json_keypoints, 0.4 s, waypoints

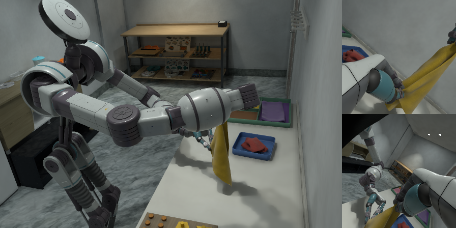R 772 -86 396, -17 36 -92, -36 84 40, 0, tips 17 49 153, 30 60 154, 5 63 154. L 716 -27 185, 51 -79 -33, -85 -52 -6, 0, tips 21 -47 154, 29 -62 155, 6 -59 154. Base. Camera 842 -1306 1024, -21 87 -45, 98 20 -7
{"right": {"points": [792.1, -128.9, 506.2, 775.7, -94.0, 392.1, 768.5, -77.1, 400.1], "thumb": [17.4, 49.2, 153.5], "index": [30.2, 60.5, 154.2], "middle": [4.6, 62.5, 154.0]}, "left": {"points": [654.6, 67.9, 224.8, 707.7, -32.4, 184.6, 724.7, -21.9, 185.9], "thumb": [20.9, -46.9, 153.9], "index": [29.4, -62.2, 154.8], "middle": [5.9, -59.1, 154.0]}, "base": [0.0, 0.0, 0.000]}

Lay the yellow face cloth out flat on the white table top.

{"right": {"points": [781.1, -160.9, 498.3, 783.6, -122.9, 384.1, 784.8, -104.5, 392.0], "thumb": [25.8, 84.1, 138.7], "index": [28.2, 39.1, 144.6], "middle": [6.7, 51.5, 149.2]}, "left": {"points": [683.0, 99.2, 271.3, 727.1, 7.8, 206.5, 745.0, 15.6, 210.7], "thumb": [25.7, -81.1, 139.2], "index": [28.4, -40.2, 144.9], "middle": [6.8, -50.3, 149.2]}, "base": [0.1, -0.1, 0.000]}
